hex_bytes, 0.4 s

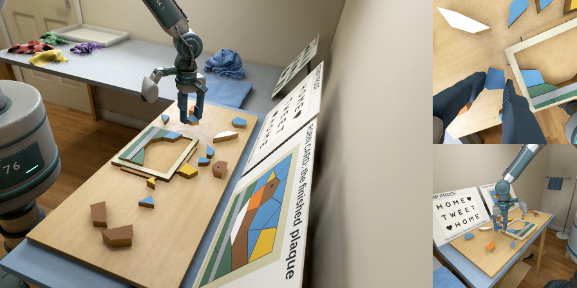R -63 478 808, 0 100 0, -86 0 -52, 36. Camera 554, 5 58 81, 100 -9 0

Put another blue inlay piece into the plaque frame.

9A194680880580E3A3A06
